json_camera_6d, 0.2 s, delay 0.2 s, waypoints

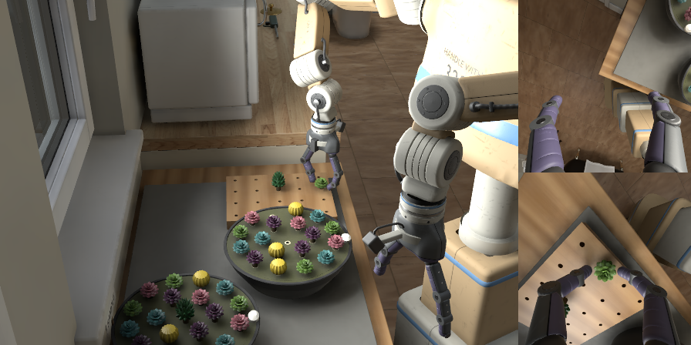R 156 21 1720, 2 85 52, 74 34 -58, 38, tips 0 -27 146, 0 27 147. L 221 180 1000, 2 85 53, -47 -46 76, 126, tips 0 75 146, 0 -74 147. Base. Camera 982, -2 -85 -53
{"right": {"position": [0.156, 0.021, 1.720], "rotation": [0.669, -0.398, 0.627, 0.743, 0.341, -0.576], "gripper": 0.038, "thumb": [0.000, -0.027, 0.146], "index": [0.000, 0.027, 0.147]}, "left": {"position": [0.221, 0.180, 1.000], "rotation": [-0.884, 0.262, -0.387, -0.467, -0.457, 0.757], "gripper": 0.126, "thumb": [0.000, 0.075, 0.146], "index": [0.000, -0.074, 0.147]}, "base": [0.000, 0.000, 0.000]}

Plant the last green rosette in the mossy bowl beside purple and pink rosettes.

{"right": {"position": [0.156, 0.021, 1.720], "rotation": [0.674, -0.395, 0.625, 0.739, 0.342, -0.580], "gripper": 0.015, "thumb": [0.000, -0.019, 0.145], "index": [0.000, 0.016, 0.144]}, "left": {"position": [0.221, 0.180, 1.000], "rotation": [-0.884, 0.261, -0.388, -0.467, -0.457, 0.757], "gripper": 0.126, "thumb": [0.000, 0.075, 0.146], "index": [0.000, -0.074, 0.147]}, "base": [0.000, 0.000, 0.000]}
